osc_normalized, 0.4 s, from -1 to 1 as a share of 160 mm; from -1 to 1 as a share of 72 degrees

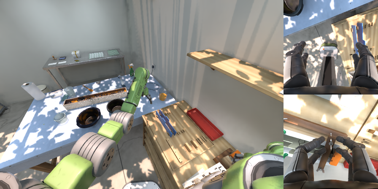R 197 -598 154, 0 0 -100, 76 65 0, 28, tips 18 -22 146, 18 22 147, -18 22 147, -18 -22 147. L 635 -38 284, 0 0 -100, 0 -100 0, 126, tips 18 74 147, 18 -74 147, -18 -74 147, -18 74 147. Base. Camera 117 -8 849, 73 -4 -68, -6 -100 0

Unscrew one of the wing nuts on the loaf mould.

[0.001, 0.000, 0.002, 0.002, -0.001, -0.004, 0.78, 0.000, 0.054, 0.001, 0.000, -0.063, 0.000, 0.000, -0.038, 0.000, 0.000, 0.059, 0.000, 0.000, 0.000, 0.000, 0.000, 0.000, 0.000, -1.00, 0.000, 0.000, 0.000, 0.000, 0.000, 0.000, 0.000, 0.000, 0.000, 0.000, 0.000, 0.000, 0.000, 0.000, 0.000]
